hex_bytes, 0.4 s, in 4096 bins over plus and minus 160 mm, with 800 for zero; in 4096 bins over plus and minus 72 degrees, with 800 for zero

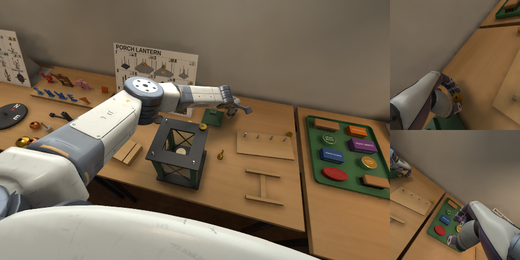R 482 348 187, 0 100 0, 26 0 97, 22, tips 15 21 124, 15 73 125, 6 43 74, -10 40 66, -21 40 59. L 178 651 546, 0 100 0, -57 0 -82, 18, tips 15 -29 124, 24 -62 125, 7 -62 125, -10 -40 63, -21 -39 57. Base. Head 14 55. Camera 1455, 0 82 57, 100 0 0

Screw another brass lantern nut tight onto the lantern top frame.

800800800800800800C528008008008008008008008008008008008008008008007309DE60F7FF7FF86FF7D8027F47FD7FF8127F980180D7FD8028027DC7F97FE7E2800800800800800
